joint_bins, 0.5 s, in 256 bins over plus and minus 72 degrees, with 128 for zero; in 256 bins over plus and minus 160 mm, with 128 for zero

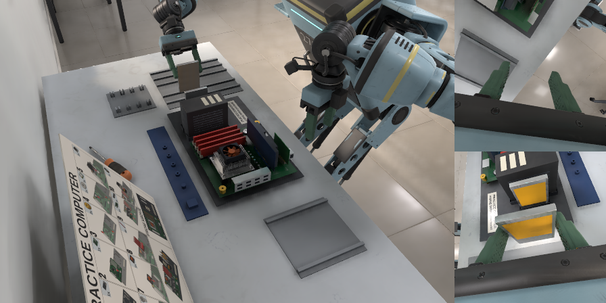R joints 114 52 -86 104 -57 53 -51, 511 -115 127, 0 77 -64, 100 0 -1, 69. L joints 139 81 -87 134 107 -103 -15, 345 348 181, 0 0 -100, -94 -35 0, 60. Torso joints 356. Base. Camera 811 910 732, -29 -69 -66, -92 40 -2

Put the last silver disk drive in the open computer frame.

124 121 129 126 128 120 128 135 128 128 128 128 128 128 128 138 128 128 128 128
